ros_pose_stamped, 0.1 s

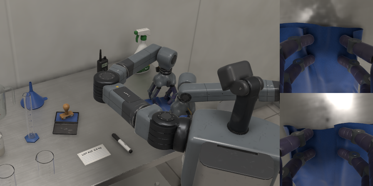R 488 202 19, 0 0 -100, -56 83 0, 46, tips 22 -33 176, 22 32 175, -22 32 176, -22 -32 176. L 670 322 19, 0 1 -100, 56 -83 0, 46, tips 22 33 176, 22 -32 176, -22 -32 176, -22 33 176. Camera -986 135 1332, 78 14 -61, 23 -97 7
right_pose: {position: {x: 0.4881, y: 0.2018, z: 0.0189}, orientation: {x: -0.291, y: 0.957, z: 0.002, w: 0.000}}
right_gripper: {position: 0.0456}
right_thumb: {thumb_x: 0.0220, thumb_y: -0.0327, thumb_z: 0.1762}
right_index: {index_x: 0.0221, index_y: 0.0321, index_z: 0.1755}
right_middle: {middle_x: -0.0221, middle_y: 0.0320, middle_z: 0.1756}
right_ring: {ring_x: -0.0221, ring_y: -0.0324, ring_z: 0.1756}
left_pose: {position: {x: 0.6697, y: 0.3224, z: 0.0188}, orientation: {x: -0.956, y: -0.294, z: -0.002, w: 0.002}}
left_gripper: {position: 0.0458}
left_thumb: {thumb_x: 0.0221, thumb_y: 0.0326, thumb_z: 0.1763}
left_index: {index_x: 0.0221, index_y: -0.0324, index_z: 0.1759}
left_middle: {middle_x: -0.0221, middle_y: -0.0323, middle_z: 0.1762}
left_ring: {ring_x: -0.0221, ring_y: 0.0326, ring_z: 0.1759}

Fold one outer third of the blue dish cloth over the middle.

right_pose: {position: {x: 0.4883, y: 0.2020, z: 0.0177}, orientation: {x: -0.292, y: 0.957, z: 0.000, w: 0.000}}
right_gripper: {position: 0.0474}
right_thumb: {thumb_x: 0.0220, thumb_y: -0.0328, thumb_z: 0.1762}
right_index: {index_x: 0.0221, index_y: 0.0341, index_z: 0.1765}
right_middle: {middle_x: -0.0221, middle_y: 0.0331, middle_z: 0.1766}
right_ring: {ring_x: -0.0221, ring_y: -0.0325, ring_z: 0.1756}
left_pose: {position: {x: 0.6698, y: 0.3225, z: 0.0165}, orientation: {x: -0.956, y: -0.293, z: -0.001, w: 0.001}}
left_gripper: {position: 0.0460}
left_thumb: {thumb_x: 0.0221, thumb_y: 0.0327, thumb_z: 0.1763}
left_index: {index_x: 0.0221, index_y: -0.0326, index_z: 0.1762}
left_middle: {middle_x: -0.0221, middle_y: -0.0325, middle_z: 0.1762}
left_ring: {ring_x: -0.0221, ring_y: 0.0331, ring_z: 0.1759}
